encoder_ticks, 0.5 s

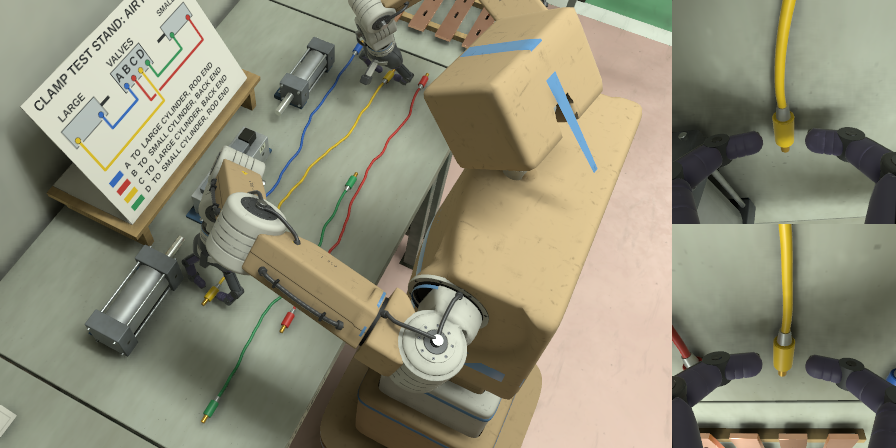R joints 110 35 -137 94 -71 3 149, 399 -435 13, -3 -34 -94, 100 -8 0, 30, tips 0 -24 130, 0 23 131. L joints 103 -1 -132 71 -72 16 153, 458 228 13, 3 34 -94, -100 9 0, 30, tips 0 23 130, 0 -23 130. Torso joints 489. Base. Camera -16 637 1254, 23 -46 -86, -88 -47 1
3298,2443,490,3115,1243,2081,3747,30,0,-24,130,0,23,131,3224,2037,549,2853,1226,2235,3792,30,0,23,130,0,-23,130,489,0,0,2048

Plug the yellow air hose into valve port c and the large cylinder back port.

3255,2455,528,3097,1230,2050,3735,29,0,-22,130,0,21,131,3203,2033,540,2839,1239,2223,3793,28,0,22,130,0,-20,130,490,0,0,2048
